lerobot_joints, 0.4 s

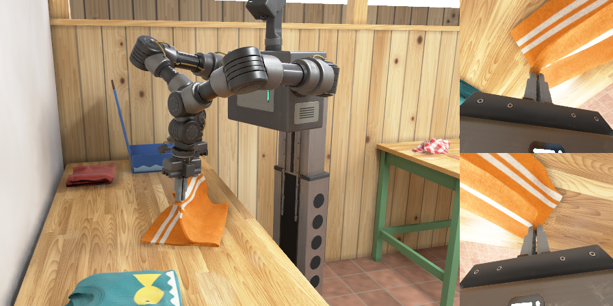R joints 104 1 -125 128 -54 -8 25, 348 -77 148, 0 0 -100, 9 -100 0, 5. L joints 98 17 -117 102 -60 0 -92, 515 123 150, 6 -6 -100, -99 -8 -6, 4. Torso joints 810. Base. Camera 1099 1218 590, -56 -79 -24, -82 57 0
{"right_j1.pos": 104.4, "right_j2.pos": 0.9, "right_j3.pos": -124.6, "right_j4.pos": 128.0, "right_j5.pos": -53.7, "right_j6.pos": -8.0, "right_j7.pos": 25.0, "right_grip.pos": 5, "left_j1.pos": 98.3, "left_j2.pos": 16.9, "left_j3.pos": -117.4, "left_j4.pos": 101.9, "left_j5.pos": -60.1, "left_j6.pos": -0.5, "left_j7.pos": -91.5, "left_grip.pos": 3, "t1.pos": 810.5, "forward.pos": 0.0, "left.pos": 0.0, "turn_left.pos": 0.0}

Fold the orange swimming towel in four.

{"right_j1.pos": 104.2, "right_j2.pos": 1.2, "right_j3.pos": -124.8, "right_j4.pos": 127.7, "right_j5.pos": -53.6, "right_j6.pos": -8.2, "right_j7.pos": 24.3, "right_grip.pos": 3, "left_j1.pos": 98.1, "left_j2.pos": 16.8, "left_j3.pos": -117.5, "left_j4.pos": 101.4, "left_j5.pos": -60.0, "left_j6.pos": -0.5, "left_j7.pos": -91.8, "left_grip.pos": 0, "t1.pos": 810.5, "forward.pos": 0.0, "left.pos": 0.0, "turn_left.pos": 0.0}
